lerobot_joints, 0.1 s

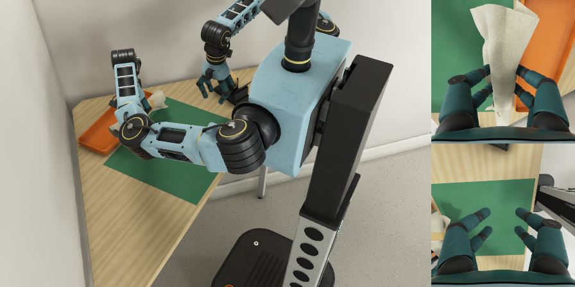R joints 98 49 -100 132 -88 83 82, 341 -129 989, 0 1 -100, -100 0 0, 39, tips 19 -28 131, 19 28 131, -19 29 131, -19 -28 131. L joints 68 8 -67 63 -118 96 48, 553 37 927, 0 0 -100, 100 0 0, 28, tips 19 22 130, 19 -22 131, -19 -21 130, -19 21 131. Torso joints 731. Base. Camera -193 803 1884, 34 -60 -72, -87 -50 0
{"right_j1.pos": 98.1, "right_j2.pos": 49.3, "right_j3.pos": -99.6, "right_j4.pos": 132.1, "right_j5.pos": -88.5, "right_j6.pos": 83.4, "right_j7.pos": 82.4, "right_grip.pos": 35, "right_thumb_x.pos": 18.6, "right_thumb_y.pos": -27.9, "right_thumb_z.pos": 131.2, "right_index_x.pos": 18.6, "right_index_y.pos": 27.6, "right_index_z.pos": 131.0, "right_middle_x.pos": -18.6, "right_middle_y.pos": 28.5, "right_middle_z.pos": 131.4, "right_ring_x.pos": -18.6, "right_ring_y.pos": -27.7, "right_ring_z.pos": 131.0, "left_j1.pos": 68.5, "left_j2.pos": 8.0, "left_j3.pos": -67.0, "left_j4.pos": 62.5, "left_j5.pos": -118.2, "left_j6.pos": 96.4, "left_j7.pos": 48.5, "left_grip.pos": 25, "left_thumb_x.pos": 19.0, "left_thumb_y.pos": 22.4, "left_thumb_z.pos": 130.4, "left_index_x.pos": 18.6, "left_index_y.pos": -22.3, "left_index_z.pos": 130.6, "left_middle_x.pos": -18.6, "left_middle_y.pos": -20.6, "left_middle_z.pos": 130.5, "left_ring_x.pos": -18.6, "left_ring_y.pos": 21.0, "left_ring_z.pos": 130.8, "t1.pos": 730.8, "forward.pos": 0.0, "left.pos": 0.0, "turn_left.pos": 0.0}

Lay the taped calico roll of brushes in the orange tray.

{"right_j1.pos": 98.1, "right_j2.pos": 49.3, "right_j3.pos": -99.6, "right_j4.pos": 132.2, "right_j5.pos": -88.5, "right_j6.pos": 83.4, "right_j7.pos": 82.4, "right_grip.pos": 36, "right_thumb_x.pos": 18.6, "right_thumb_y.pos": -28.2, "right_thumb_z.pos": 131.4, "right_index_x.pos": 18.6, "right_index_y.pos": 27.9, "right_index_z.pos": 131.0, "right_middle_x.pos": -18.6, "right_middle_y.pos": 28.3, "right_middle_z.pos": 131.3, "right_ring_x.pos": -18.6, "right_ring_y.pos": -27.9, "right_ring_z.pos": 131.0, "left_j1.pos": 68.5, "left_j2.pos": 8.0, "left_j3.pos": -67.0, "left_j4.pos": 62.6, "left_j5.pos": -118.2, "left_j6.pos": 96.4, "left_j7.pos": 48.5, "left_grip.pos": 12, "left_thumb_x.pos": 18.8, "left_thumb_y.pos": 12.6, "left_thumb_z.pos": 127.6, "left_index_x.pos": 18.6, "left_index_y.pos": -8.4, "left_index_z.pos": 126.4, "left_middle_x.pos": -18.6, "left_middle_y.pos": -7.4, "left_middle_z.pos": 126.2, "left_ring_x.pos": -18.6, "left_ring_y.pos": 7.6, "left_ring_z.pos": 126.5, "t1.pos": 730.8, "forward.pos": 8.9, "left.pos": 0.0, "turn_left.pos": 0.0}
